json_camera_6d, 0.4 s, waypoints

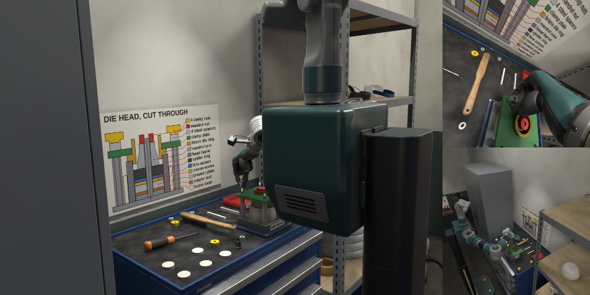R 72 124 1258, 4 99 16, -49 -12 86, 3, tips 15 34 124, 16 61 125, 7 45 63, -10 42 56, -22 41 51. Base. Camera 496, -4 -99 -16
{"arm": {"position": [0.072, 0.124, 1.258], "rotation": [-0.870, 0.111, -0.480, -0.491, -0.122, 0.862], "gripper": 0.003, "thumb": [0.015, 0.034, 0.124], "index": [0.016, 0.061, 0.125], "middle": [0.007, 0.045, 0.063], "ring": [-0.010, 0.042, 0.056], "little": [-0.022, 0.041, 0.051]}, "base": [0.000, 0.000, 0.000]}

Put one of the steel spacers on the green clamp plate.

{"arm": {"position": [0.073, 0.132, 1.258], "rotation": [-0.870, 0.116, -0.480, -0.492, -0.136, 0.860], "gripper": 0.000, "thumb": [0.016, 0.047, 0.120], "index": [0.017, 0.050, 0.122], "middle": [0.007, 0.045, 0.064], "ring": [-0.011, 0.042, 0.056], "little": [-0.021, 0.041, 0.051]}, "base": [0.000, 0.000, 0.000]}
